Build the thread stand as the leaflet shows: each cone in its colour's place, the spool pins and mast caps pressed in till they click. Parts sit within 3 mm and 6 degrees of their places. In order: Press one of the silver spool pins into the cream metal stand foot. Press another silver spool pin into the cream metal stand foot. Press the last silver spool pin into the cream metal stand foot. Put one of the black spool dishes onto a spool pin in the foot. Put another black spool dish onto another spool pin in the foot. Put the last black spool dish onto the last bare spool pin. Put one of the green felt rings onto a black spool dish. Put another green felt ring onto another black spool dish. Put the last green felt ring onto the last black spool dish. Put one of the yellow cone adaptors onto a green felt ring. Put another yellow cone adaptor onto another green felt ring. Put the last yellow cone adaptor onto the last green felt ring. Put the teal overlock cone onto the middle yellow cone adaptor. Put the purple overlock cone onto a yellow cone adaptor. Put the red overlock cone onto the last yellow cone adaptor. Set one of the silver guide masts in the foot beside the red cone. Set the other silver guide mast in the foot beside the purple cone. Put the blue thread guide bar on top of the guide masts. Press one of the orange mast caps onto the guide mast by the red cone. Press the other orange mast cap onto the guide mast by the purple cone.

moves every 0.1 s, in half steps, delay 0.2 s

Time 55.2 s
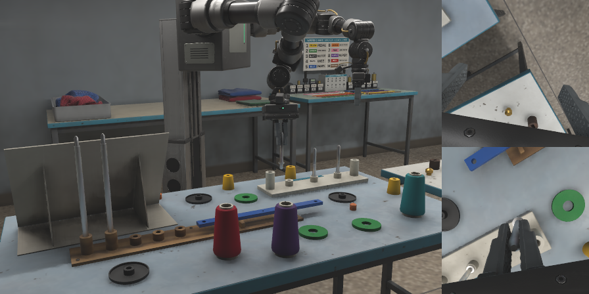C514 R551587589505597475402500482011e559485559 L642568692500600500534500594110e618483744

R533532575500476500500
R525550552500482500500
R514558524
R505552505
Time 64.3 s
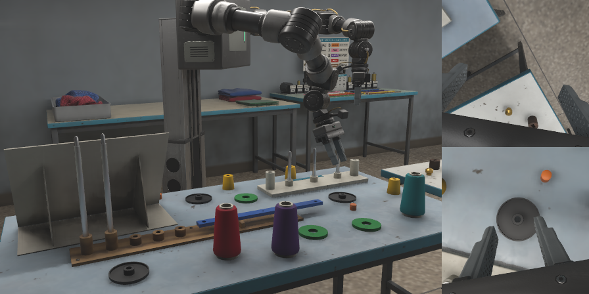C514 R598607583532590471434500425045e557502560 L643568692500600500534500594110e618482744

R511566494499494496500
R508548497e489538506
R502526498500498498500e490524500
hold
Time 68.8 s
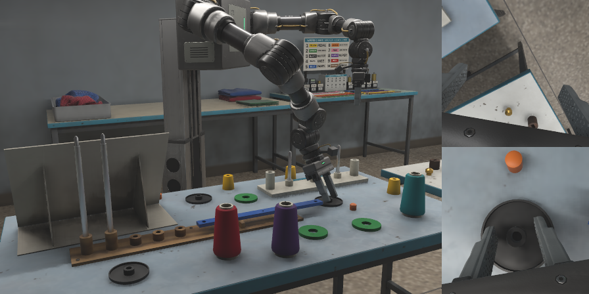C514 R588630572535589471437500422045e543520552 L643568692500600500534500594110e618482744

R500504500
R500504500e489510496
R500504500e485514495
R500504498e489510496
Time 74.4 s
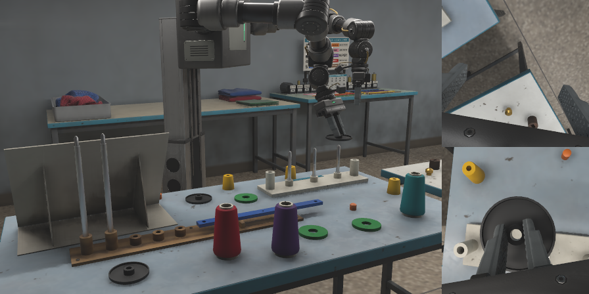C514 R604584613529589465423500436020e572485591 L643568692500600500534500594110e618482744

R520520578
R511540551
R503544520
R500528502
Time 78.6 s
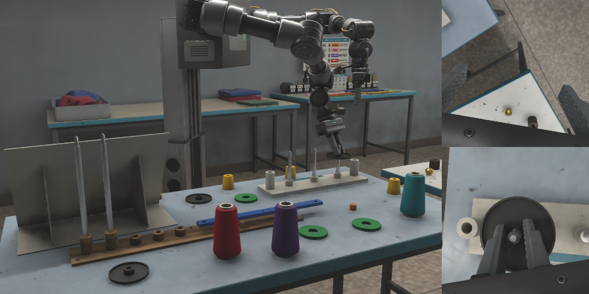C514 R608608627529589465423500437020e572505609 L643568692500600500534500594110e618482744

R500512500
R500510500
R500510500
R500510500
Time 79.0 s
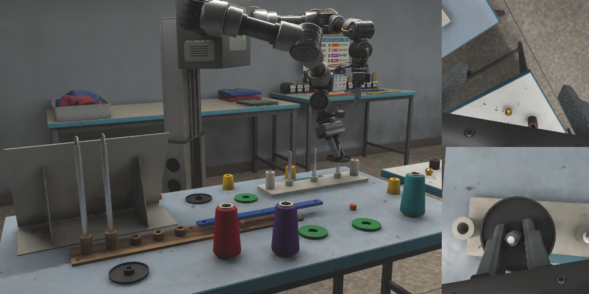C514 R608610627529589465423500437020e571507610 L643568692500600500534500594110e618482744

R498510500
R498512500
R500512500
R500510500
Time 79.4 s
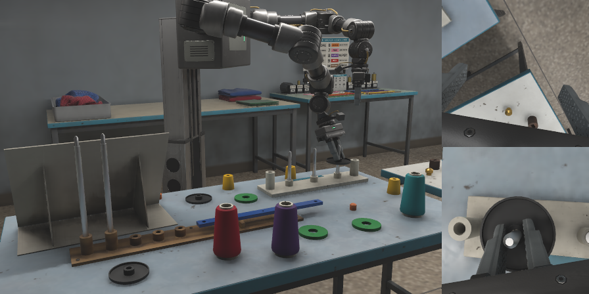C514 R608613627529589465423500437020e571509610 L643568692500600500534500594110e618482744

R500510500
R500512500
R500512500
R500510500
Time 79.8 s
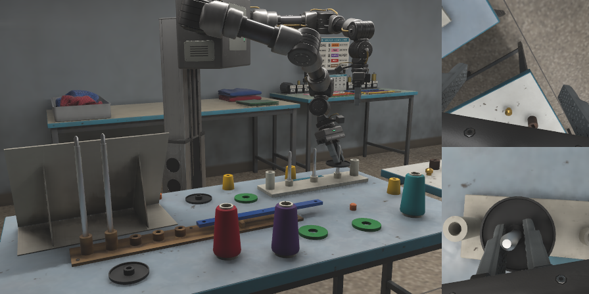C514 R608615627529589465423500437020e570511611 L643568692500600500534500594110e618482744

R500510500
R500512500
R500512500
R500510500
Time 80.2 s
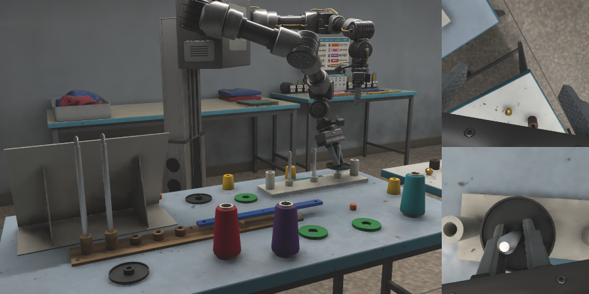C514 R608618627529589465423500437020e569513612 L643568692500600500534500594110e618482744

R500510500
R500508500
R500506500
R500504500
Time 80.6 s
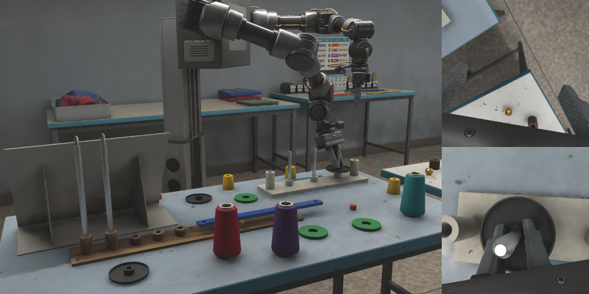C514 R608620627529589465423500437020e569515613 L643568692500600500534500594110e618482744

R500504500
R500506500
R500506500
R500500500
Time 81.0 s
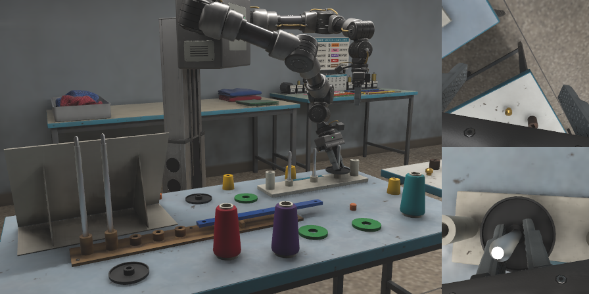C514 R608621627529589465423500437020e568515613 L643568692500600500534500594110e618482744

hold
hold
hold
hold
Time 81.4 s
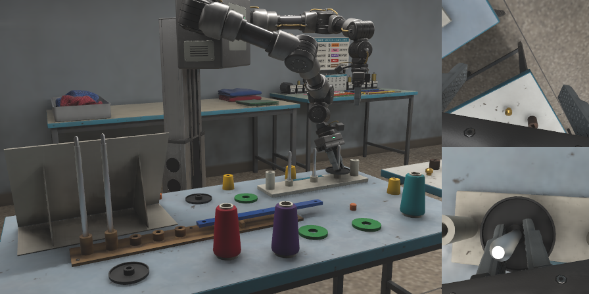C514 R608621627529589465423500437020e568515613 L643568692500600500534500594110e618482744

R500500500500500500525
hold
hold
hold
hold
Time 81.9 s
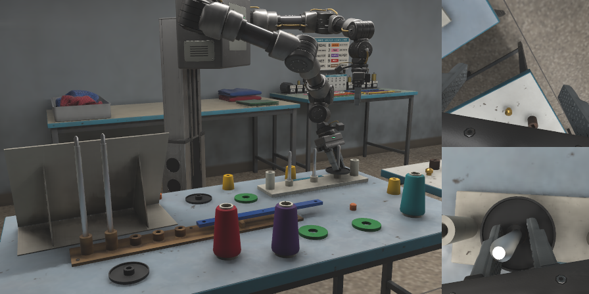C514 R608621627529589465423500437043e568515613 L643568692500600500534500594110e618482744

hold
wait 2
R498480500e504492487
R498456498e507482470
R501428496e512464461
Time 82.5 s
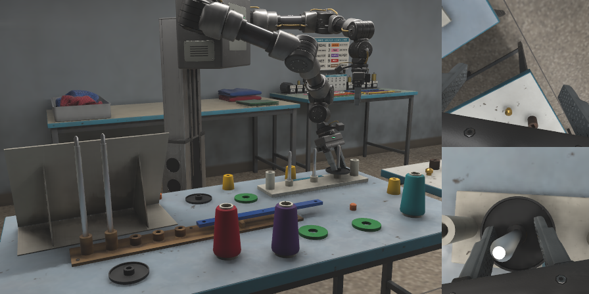C514 R608620627529589465423500437045e569515612 L643568692500600500534500594110e618482744

R503406493
R504394497
R498394498e517416483
R488402488500504500500e516400489
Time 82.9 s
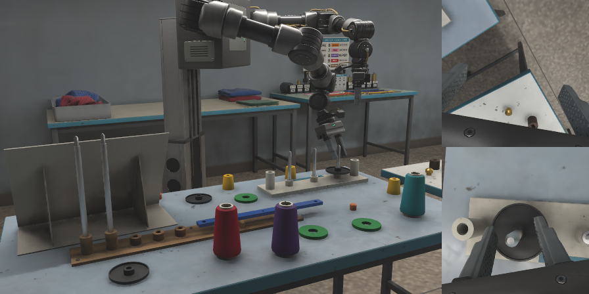C514 R609601626529589466423501436045e572504604 L643568692500600500534500594110e618482744

R474418470498506500500e511398484
R458450442498512502500e503418471
R445478418500516502500e494444452
R438494411500518502500e489470439
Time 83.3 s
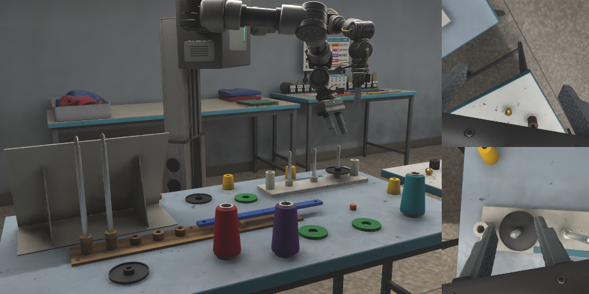C514 R603584620528589464420501440045e574484600 L643568692500600500534500594110e618482744

R434500412500518502500e486488431
R433498416500516502500
R433496420500516500500
R435498420498516500500
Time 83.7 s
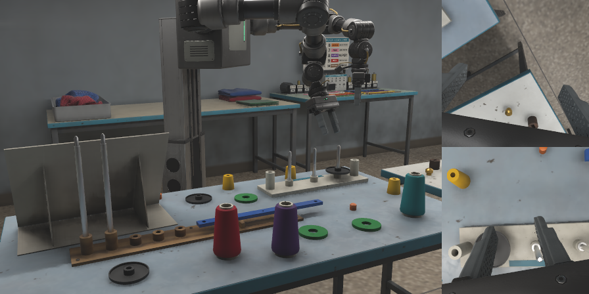C514 R592583603523589462414501449045e571479585 L643568692500600500534500594110e618482744

R437498418498518502500
R437500416500518502500e467494429
R437502416500516500500e463494429
R435502416500516500500e459496428
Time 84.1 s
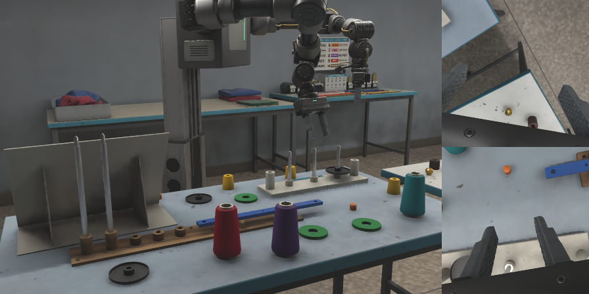C514 R576582583518589459408500461045e565478569 L643568692500600500534500594110e618482744

R435500418500516500500
R433502418498516500500
R431504419498516502500
R433504420500516502500
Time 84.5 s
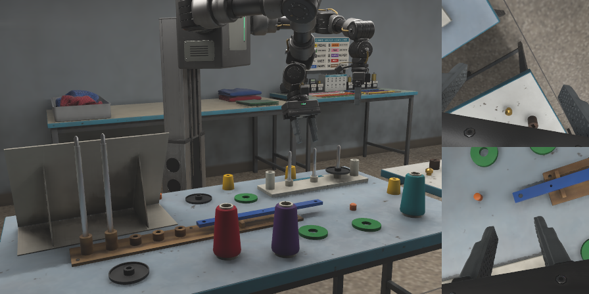C514 R562583565513589456404501473045e554478553 L643568692500600500534500594110e618482744

R436504422500516500500
R430500423500516500500
R424496422500518500500
R426498425500518500500
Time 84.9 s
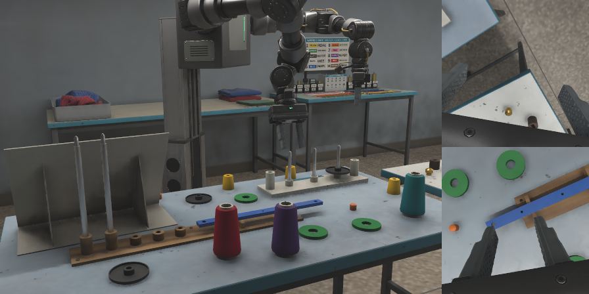C514 R549584550508589456401500483045e538478537 L643568692500600500534500594110e618482744

R429502427500516500500e381514433
R429500427498516500500e372518443
R425500430498518500500e371512455
R425502430500518500500e364516465 Le500502500
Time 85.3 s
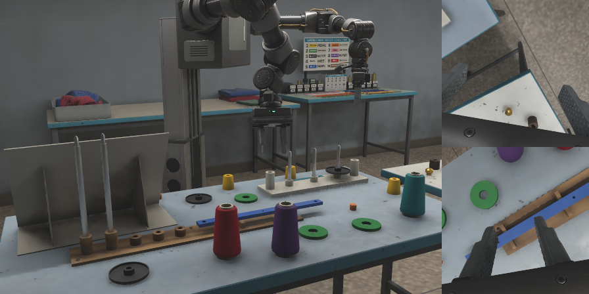C514 R533583534502589455400500496045e512480523 L643568692500600500534500594110e618482744

R419506429500518500500e354524475
R415504430500518500500e347526486
R415500431500516498500e354516501
R416502435498516500500e376510509
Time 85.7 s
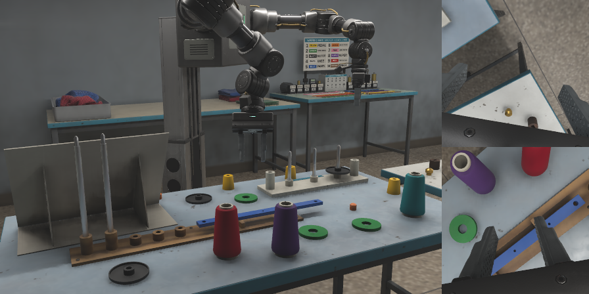C514 R514584517495589456401500511045e481484517 L643568692500600500534500594110e618482744

R421504441500518500500e395508516
R420504437500518500500e408496518
R420506435498518500500
R419506433498518500500
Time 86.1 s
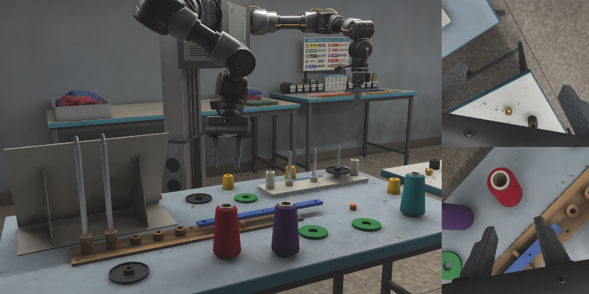C514 R498585504490589456403500522045e457485520 L642568692500600500534500594110e618482744

R419508433500516500500
R421506432500516498500
R423504432500518498500
R424504436498518500500
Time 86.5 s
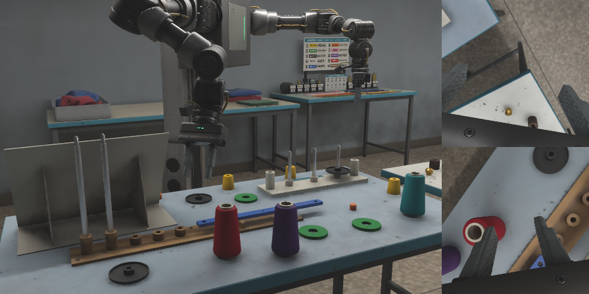C514 R481586490484589458406499535045e443484524 L643568692500600500534500594110e618482744

R426504438498516500500e478504512
R420510437500518500500
R420522439500518500500
R430546445498516500500
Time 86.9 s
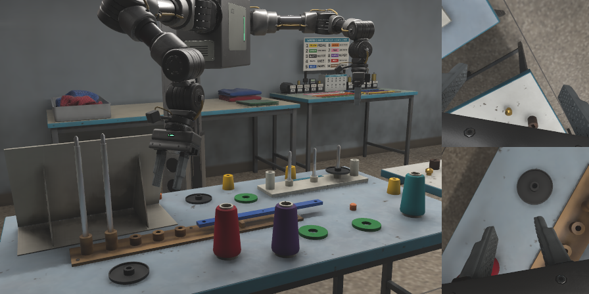C514 R464588475479589460412500547045e439485526 L643568692500600500534500594110e618483744

R447568454498510500500e570512472
R465582472e584528471
R478592490e580552480
R487598496500500500500e570578492
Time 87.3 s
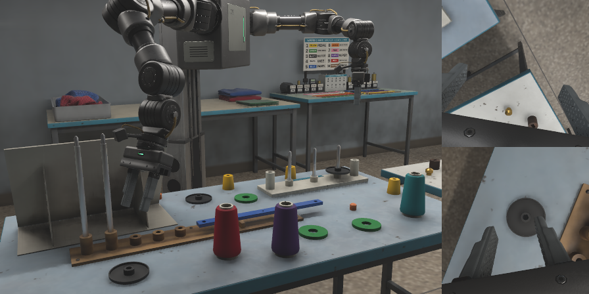C514 R450599464475589462417500555045e452488521 L642568692500600500534500594110e618482744

R489598498e556594505
R490592502
R495568505
R500532502
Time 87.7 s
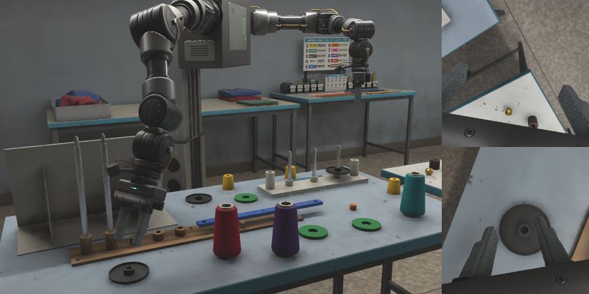C514 R447619462475589463417499555045e464506521 L643568692500600500534500594110e618482744

hold
hold
hold
hold
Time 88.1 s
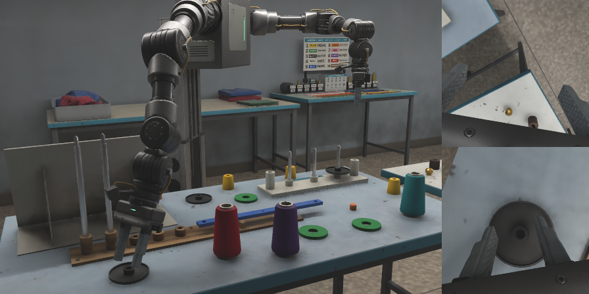C514 R447625462475589462417500555045e466510523 L643568692500600500534500594110e618482744

hold
R498502500
R499504504
R501508506
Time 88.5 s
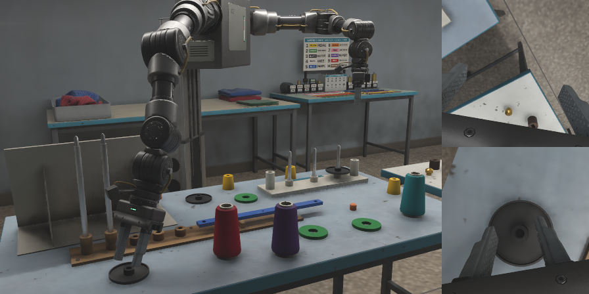C514 R447626462475589462417500555045e466510523 L643568692500600500534500594110e618482744

R501508504
R500508502
R501510504
R501510504
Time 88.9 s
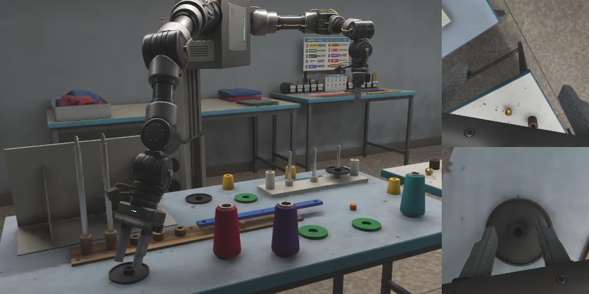C514 R447627463475589462417500555045e467512523 L643568692500600500534500594110e618482744

R500508502
R500506500
R500506498
R500506498
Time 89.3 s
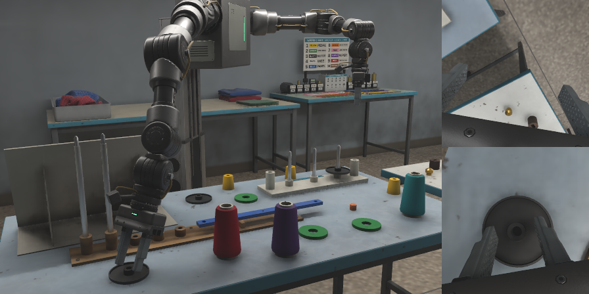C514 R447629464475589462417500555045e467514524 L643568692500600500534500594110e618482744

R500506500
R500506502
hold
hold
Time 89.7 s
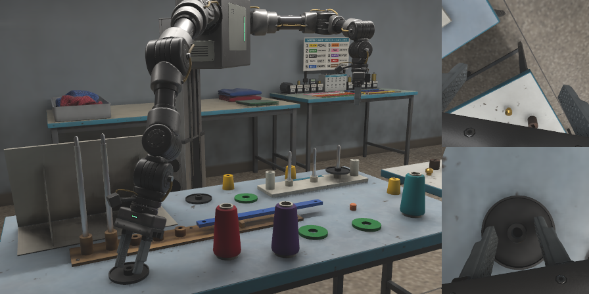C514 R447631463475589462417500555045e468516524 L643568692500600500534500594110e618482744

hold
R500498500500500500493
hold
hold
R500500500500500500493
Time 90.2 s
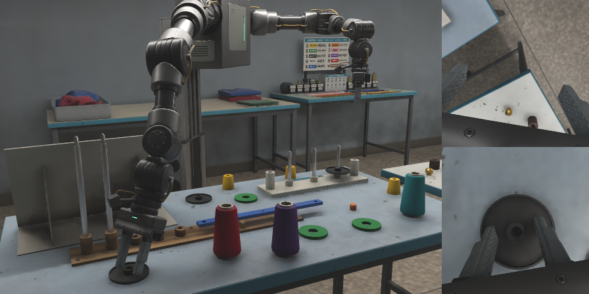C514 R447631463475589462417500555038e468516524 L643568692500600500534500594110e618482744

hold
R500500500500500500493
hold
R500500500500500500493
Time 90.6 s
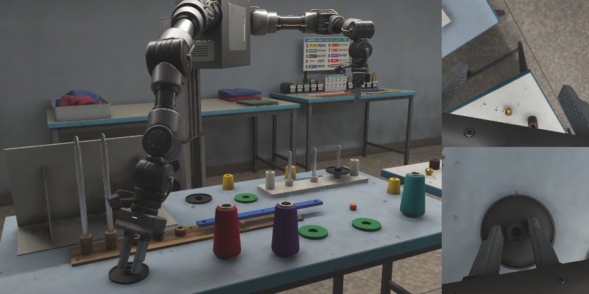C514 R447631463475589462417500555024e468516524 L643568692500600500534500594110e618482744

hold
hold
hold
R500500500500500500493
R500500500500500500504
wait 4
R500490500
R500480502
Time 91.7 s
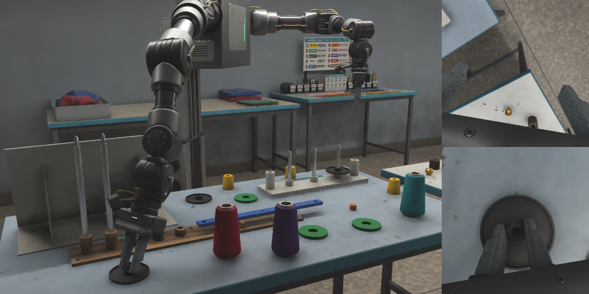C514 R447631463475589462417500555023e468516524 L643568692500600500534500594110e618482744

R500474502
R500472502
R500462500
R500448500
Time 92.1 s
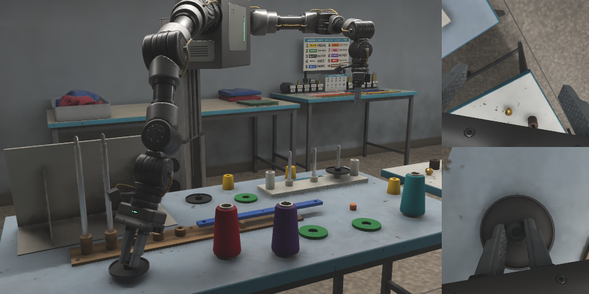C514 R447626464475589462417500555023e466510523 L643568692500600500534500594110e618482744

R502426500
R502408500
R503398504
R510400508
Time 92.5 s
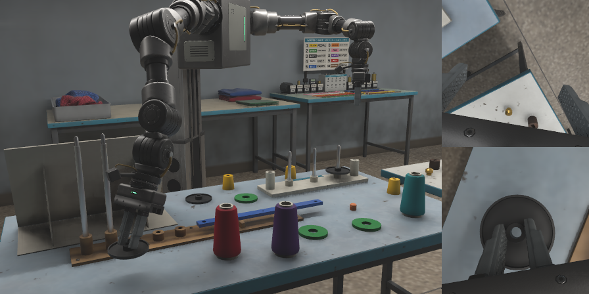C514 R448611463475589462417500555023e457494521 L643568692500600500534500594110e618482744

R523408518
R540420530500496500500
R554438543500490500500
R566458555500484500500
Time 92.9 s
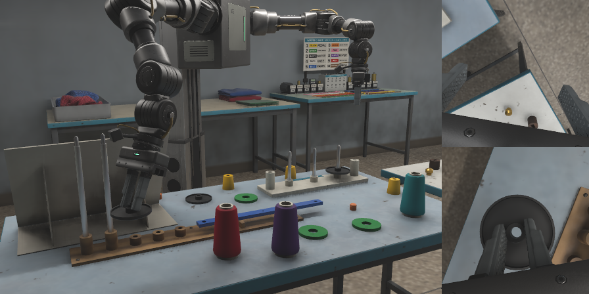C514 R453591467475589462416500554023e444481524 L642568692500600500534500594110e618482744

R576478564500484500500e490498504
R581492569502484500500
R581500571502484500500
R580500573500484500500
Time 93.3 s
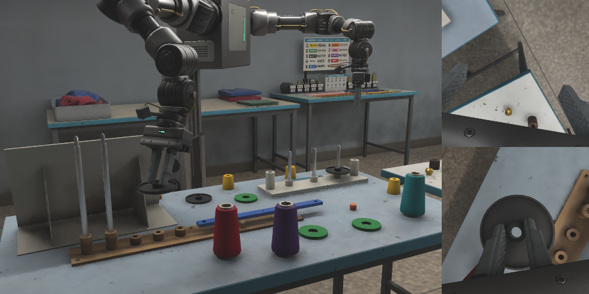C514 R468584481480589459410500544023e441479525 L642568692500600500534500594110e618483744

R579496570500484500500
R580492565500484502500
R581494567502484502500
R583498569500484500500
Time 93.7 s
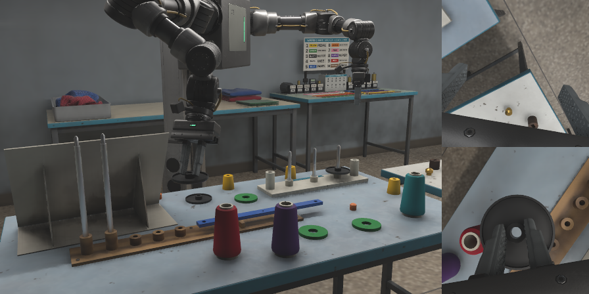C514 R485583496485589457405500533023e448483522 L642568692500600500534500594110e618483744

R583500567500486500500e578532480
R582502565500486500500e588532483
R579502568500484500500e595530488
R575502572500484500500e612514489
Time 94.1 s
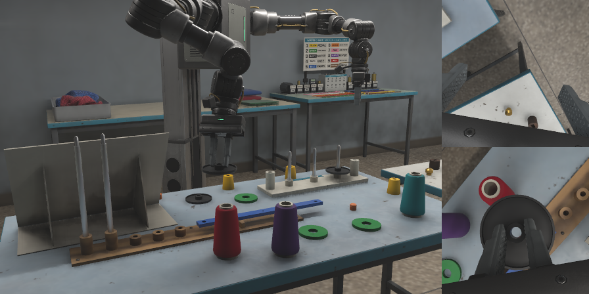C514 R503583510490589456402500522023e464489519 L643568692500600500534500594110e618482744

R573498573500484500500e635486495
R573492571500484502500e647472503
R571492571500484502500e649474517
R571498571500486502500e649478531
